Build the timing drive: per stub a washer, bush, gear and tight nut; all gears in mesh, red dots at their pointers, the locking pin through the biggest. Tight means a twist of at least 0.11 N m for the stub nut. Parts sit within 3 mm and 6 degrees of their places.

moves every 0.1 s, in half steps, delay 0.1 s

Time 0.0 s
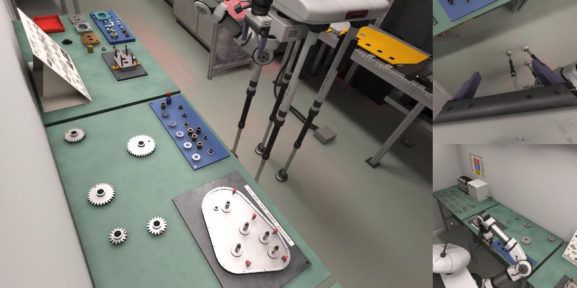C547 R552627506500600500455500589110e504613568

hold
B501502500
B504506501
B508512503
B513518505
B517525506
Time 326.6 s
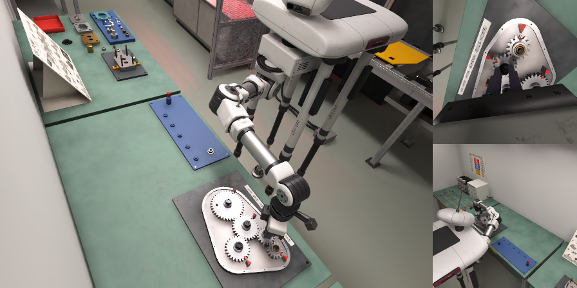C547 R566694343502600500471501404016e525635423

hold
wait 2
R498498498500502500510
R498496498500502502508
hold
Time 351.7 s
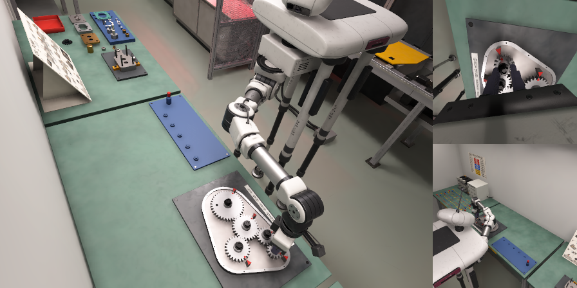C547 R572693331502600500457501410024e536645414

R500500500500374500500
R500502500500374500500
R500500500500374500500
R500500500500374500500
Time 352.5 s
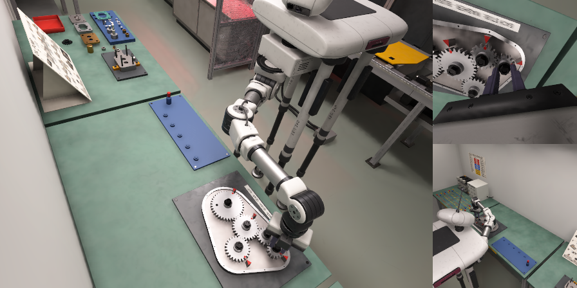C547 R572693331502600500593498463024e536646414

R502500500500374500500
R500500500500374500500
R500500500500374500500
R500502500500374500500
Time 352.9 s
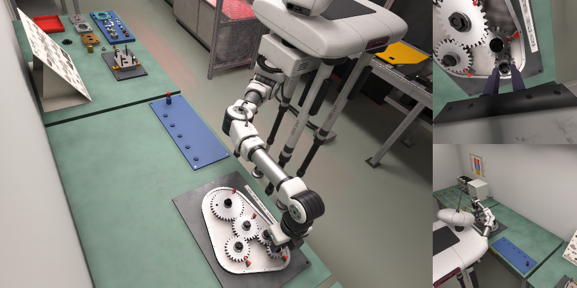C547 R572693331501600500582499557024e536647414

R498500500500374500500
R500500500500374500500
R500500500500374500500
R500500500500374500500
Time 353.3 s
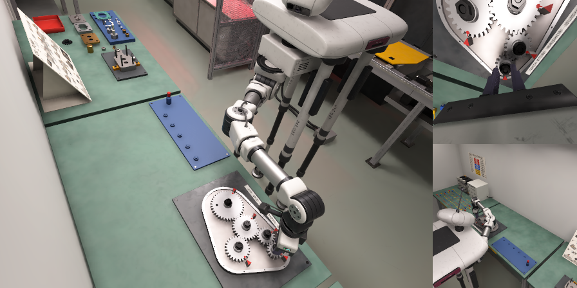C547 R572693331501600500509500600024e536648414

R500500500500374500500e500512496
R500500500500374500500
R500500500500374500500
R500500500500382500476
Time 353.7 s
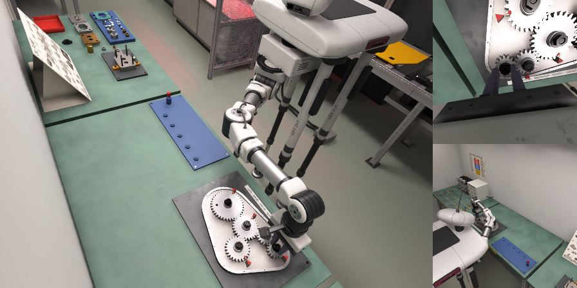C547 R572693331501600500438501578024e536649413

R500500500500422500500
R500500500500466500500
hold
hold
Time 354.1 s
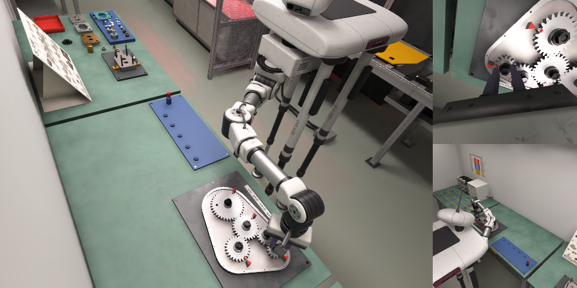C547 R571693331501600499405502533019e536649414

hold
hold
hold
R500500500500550500500
R500500500500598500500
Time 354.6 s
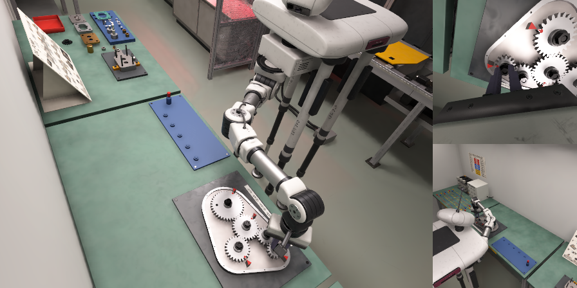C547 R571693331501600499409502542016e536649414

R500500500500624500500
R500500500500624500500
R500500500500626500500
R502500500500626500500
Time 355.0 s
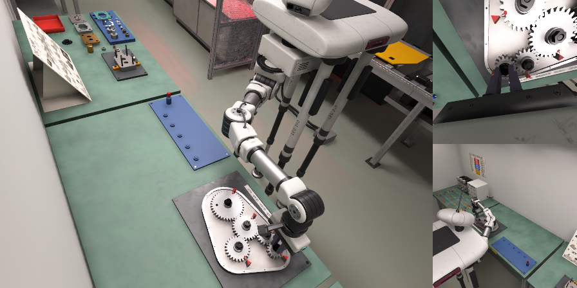C547 R571693331501600500462501593016e536649414

R502500500500626500500
R502500498500626500500
R500500498500626500500
R500500498500626500500
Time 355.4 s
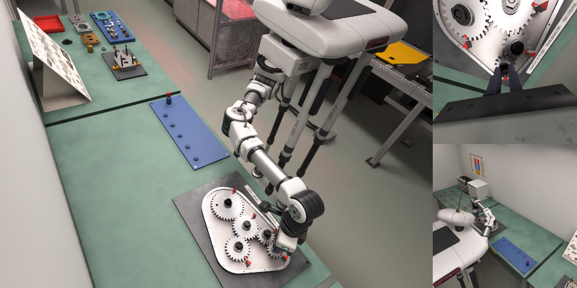C547 R571693332501600500556499583016e536648414

R500500498500628500500
R500500496500628500500
R500500496498626500500
R500500496498626502500
